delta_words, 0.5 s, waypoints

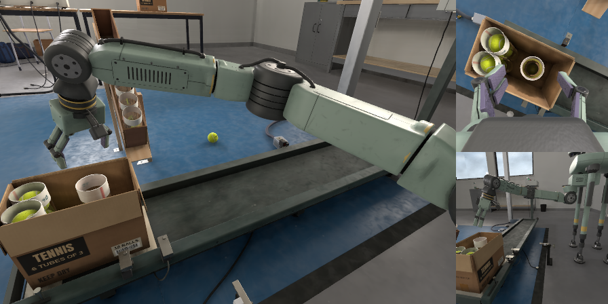R -340 301 491, -31 92 24, 62 0 79, 94. Camera 625, 2 51 86, 100 -3 0

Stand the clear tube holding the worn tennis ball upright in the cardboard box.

R right 8 up 17 near 6 tipaway 0
